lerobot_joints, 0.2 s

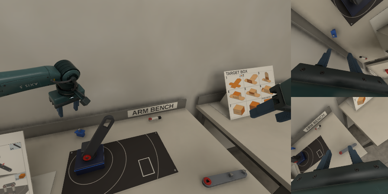R joints 70 75 -31 135 86 -101 -118, 382 -298 343, 57 3 -82, -11 -99 -11, 53. L joints 103 42 -105 80 -104 87 89, 589 330 206, 23 35 -91, -78 62 4, 52. Torso joints 412. Base. Head 0 30. Camera 120 0 545, 87 0 -50, 0 -100 0
{"right_j1.pos": 70.4, "right_j2.pos": 75.1, "right_j3.pos": -31.2, "right_j4.pos": 135.2, "right_j5.pos": 86.2, "right_j6.pos": -101.1, "right_j7.pos": -118.0, "right_grip.pos": 48, "left_j1.pos": 102.9, "left_j2.pos": 41.5, "left_j3.pos": -105.3, "left_j4.pos": 80.0, "left_j5.pos": -104.1, "left_j6.pos": 87.2, "left_j7.pos": 89.4, "left_grip.pos": 47, "t1.pos": 411.8, "forward.pos": 0.0, "left.pos": 0.0, "turn_left.pos": 0.0, "pan.pos": 0.1, "tilt.pos": 30.0}

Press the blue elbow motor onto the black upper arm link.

{"right_j1.pos": 70.3, "right_j2.pos": 75.2, "right_j3.pos": -31.2, "right_j4.pos": 135.2, "right_j5.pos": 86.2, "right_j6.pos": -100.9, "right_j7.pos": -118.0, "right_grip.pos": 48, "left_j1.pos": 98.3, "left_j2.pos": 35.1, "left_j3.pos": -106.9, "left_j4.pos": 71.4, "left_j5.pos": -106.4, "left_j6.pos": 85.6, "left_j7.pos": 97.9, "left_grip.pos": 47, "t1.pos": 412.2, "forward.pos": -0.1, "left.pos": -0.1, "turn_left.pos": 0.0, "pan.pos": 0.1, "tilt.pos": 30.0}
